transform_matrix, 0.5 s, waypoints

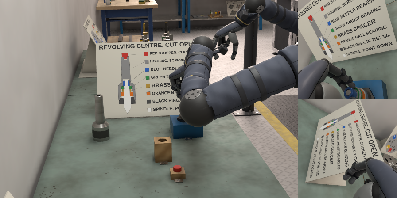R 481 -219 218, 0 0 -100, 99 11 0, 47, tips 15 16 124, 24 78 126, 6 78 125, -10 40 66, -21 39 59. L 511 60 128, 0 -3 -100, -88 47 -1, 14, tips 14 -31 125, 25 -58 126, 6 -61 125, -10 -42 56, -22 -42 51. Base. Camera -118 1423 609, 47 -83 -31, -87 -49 -3
right matrix: -0.114 0.993 -0.005 0.481 0.993 0.114 0.002 -0.219 0.003 -0.004 -1.000 0.218; gripper: 0.047; thumb: 0.015 0.016 0.124; index: 0.024 0.078 0.126; middle: 0.006 0.078 0.125; ring: -0.010 0.040 0.066; little: -0.021 0.039 0.059
left matrix: -0.468 -0.884 -0.001 0.511 -0.883 0.468 -0.029 0.060 0.026 -0.013 -1.000 0.128; gripper: 0.014; thumb: 0.014 -0.031 0.125; index: 0.025 -0.058 0.126; middle: 0.006 -0.061 0.125; ring: -0.010 -0.042 0.056; little: -0.022 -0.042 0.051
base: 0.000 0.000 0.000

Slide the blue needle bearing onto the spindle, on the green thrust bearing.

left matrix: -0.468 -0.884 -0.001 0.512 -0.883 0.468 -0.030 0.060 0.027 -0.013 -1.000 0.125; gripper: 0.000; thumb: 0.014 -0.030 0.124; index: 0.024 -0.058 0.126; middle: 0.006 -0.061 0.126; little: -0.021 -0.042 0.051
